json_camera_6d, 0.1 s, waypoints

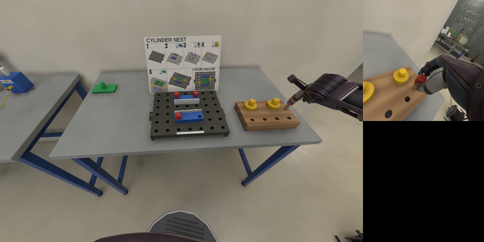R 459 -86 548, -2 35 94, 83 -52 21, 17, tips 13 22 105, 20 52 105, 5 53 105, -8 34 48, -18 34 43. Base. Camera 519, 0 -65 -76
{"arm": {"position": [0.459, -0.086, 0.548], "rotation": [-0.558, -0.782, 0.277, 0.830, -0.518, 0.208], "gripper": 0.017, "thumb": [0.013, 0.022, 0.105], "index": [0.020, 0.052, 0.105], "middle": [0.005, 0.053, 0.105], "ring": [-0.008, 0.034, 0.048], "little": [-0.018, 0.034, 0.043]}, "base": [0.000, 0.000, 0.000]}

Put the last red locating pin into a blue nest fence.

{"arm": {"position": [0.380, -0.089, 0.547], "rotation": [-0.653, -0.722, 0.230, 0.754, -0.591, 0.286], "gripper": 0.003, "thumb": [0.014, 0.038, 0.100], "index": [0.018, 0.044, 0.103], "middle": [0.005, 0.047, 0.102], "ring": [-0.008, 0.034, 0.048], "little": [-0.018, 0.035, 0.043]}, "base": [0.000, 0.000, -0.001]}
